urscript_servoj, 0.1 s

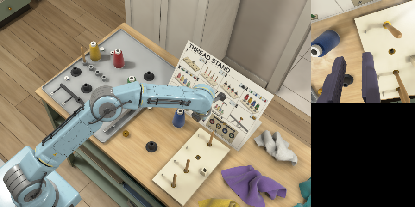R joints 11 54 -39 57 18 80 115, 687 -304 184, 24 -1 -97, -7 -100 0, 24. Torso joints 531. Base. Camera -21 -639 1464, 42 34 -84, 66 -75 2
servoj([0.1990, 0.9401, -0.6723, 0.9977, 0.3138, 1.3936, 2.0033])
rq_move(171)
set_torso([0.531])
set_base([0.000, 0.000, 0.0000])

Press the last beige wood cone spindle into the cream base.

servoj([0.1145, 0.8696, -0.6374, 1.1289, 0.3033, 1.3317, 1.9076])
set_base([0.000, 0.000, -0.0001])
